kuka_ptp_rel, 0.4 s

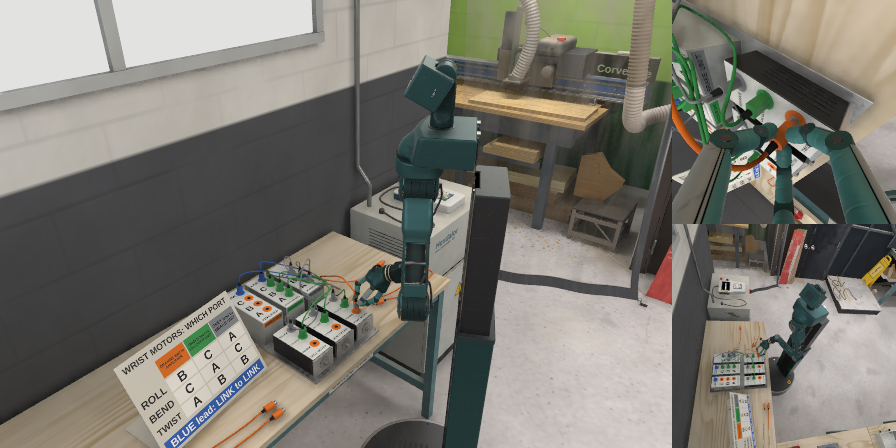R joints 83 -29 114 68 -67 127, 277 -125 120, 58 19 -79, -69 63 -35, 15, tips 0 -17 152, 10 6 149, -16 9 152. Torso joints 837. Base. Camera -25 1326 1252, 22 -85 -48, -97 -24 -2

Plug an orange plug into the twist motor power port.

PTP_REL {A1 0.00, A2 0.04, A3 -0.45, A4 0.16, A5 0.15, A6 -0.41}
GRIP(0.3)
